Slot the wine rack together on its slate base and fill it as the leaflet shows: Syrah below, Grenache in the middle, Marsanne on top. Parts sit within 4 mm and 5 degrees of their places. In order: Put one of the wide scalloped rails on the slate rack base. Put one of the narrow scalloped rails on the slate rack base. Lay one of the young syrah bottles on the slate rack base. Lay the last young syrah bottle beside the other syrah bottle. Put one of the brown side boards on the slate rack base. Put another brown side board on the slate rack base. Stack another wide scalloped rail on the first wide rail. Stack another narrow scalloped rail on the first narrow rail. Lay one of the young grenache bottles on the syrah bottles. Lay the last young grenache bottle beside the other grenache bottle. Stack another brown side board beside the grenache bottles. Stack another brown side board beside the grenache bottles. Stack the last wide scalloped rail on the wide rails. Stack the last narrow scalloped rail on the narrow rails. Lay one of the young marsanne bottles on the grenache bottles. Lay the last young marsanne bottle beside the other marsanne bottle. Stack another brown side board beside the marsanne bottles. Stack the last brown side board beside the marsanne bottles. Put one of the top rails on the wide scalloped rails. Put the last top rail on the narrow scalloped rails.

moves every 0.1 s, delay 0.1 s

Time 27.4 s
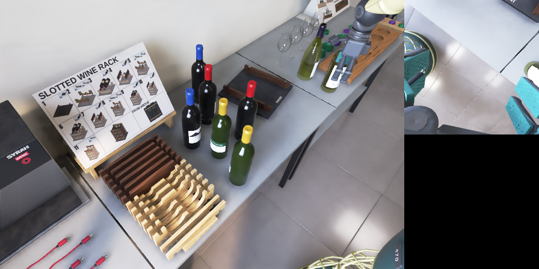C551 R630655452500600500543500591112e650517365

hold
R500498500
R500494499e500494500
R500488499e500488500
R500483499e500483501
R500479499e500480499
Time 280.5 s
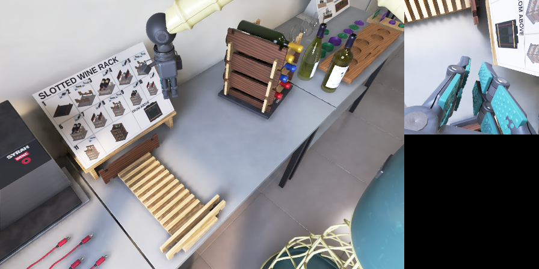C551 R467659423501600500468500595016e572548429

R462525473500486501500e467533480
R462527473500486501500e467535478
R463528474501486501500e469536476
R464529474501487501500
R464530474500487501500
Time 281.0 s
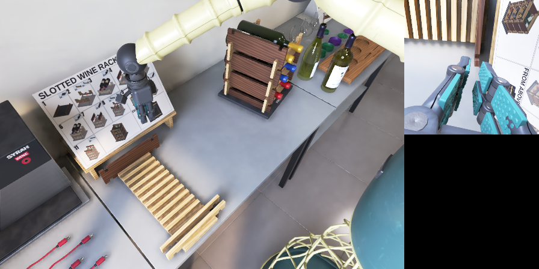C551 R447674407501600500444500583016e553569416

R466532476500488501500
R472536480501491501500
R478537485501494501500
R487533492e490534483
R495527498e496525493
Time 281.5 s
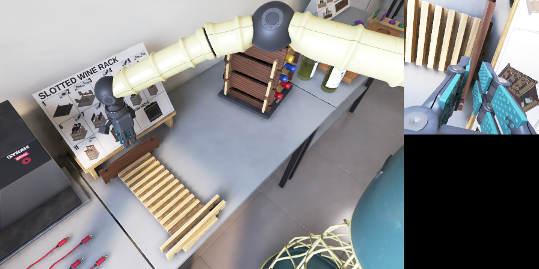C551 R431693396501600500430501572016e542591400

R499516502
hold
hold
hold
hold
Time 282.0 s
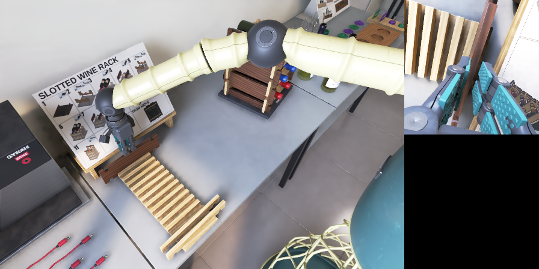C551 R430699396500600500431500572016e541595400

hold
hold
R501500501
hold
hold
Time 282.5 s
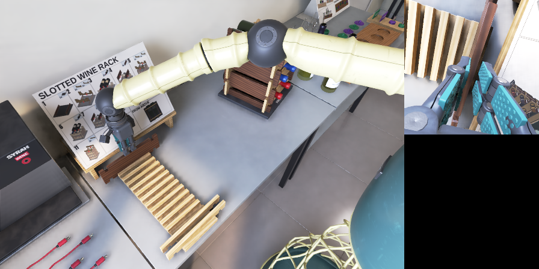C551 R431699396500600500431500572016e541594400

hold
R500504499
R500510500
R500518500
R500522500
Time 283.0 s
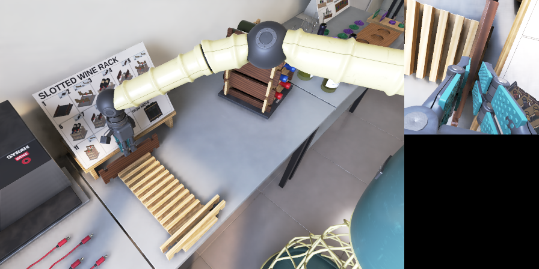C551 R431701396500600500431500572016e541596399

R500518500
R500511500
R500505500500499501500
hold
hold
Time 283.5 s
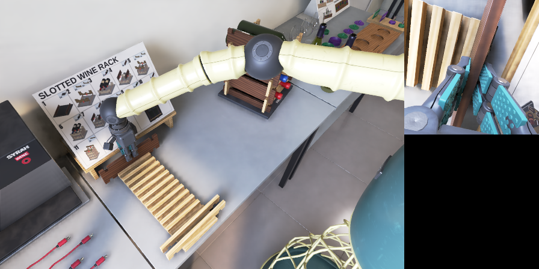C551 R431709396500600500430500571016e541602397

R500499500500500500484
hold
hold
hold
hold
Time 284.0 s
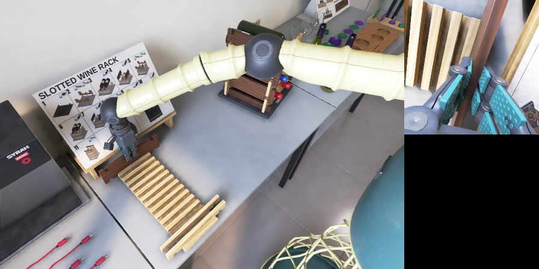C551 R431709396500600500430500571012e541602397

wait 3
R500499499
hold
R500499499
hold
hold
R500488500
R501475500
R501463500
R504457502e506470514
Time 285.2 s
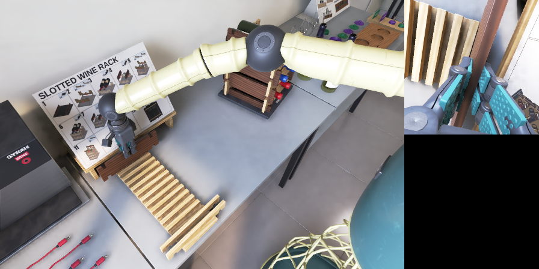C551 R431700396499600500430499571012e541594400

R511453508
R520453515499501500500
R527456519499503499500
R531458522500505499500
R532461524500507499500e529460529
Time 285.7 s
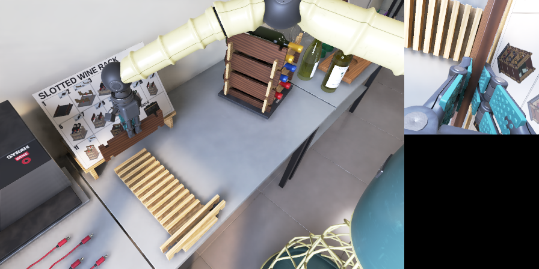C551 R442675404499600501433499574012e552569414

R534463526499509499500
R535466528499511499500
R536467529500511499500
R536468528500511499500e534469523
R536468528500511499500
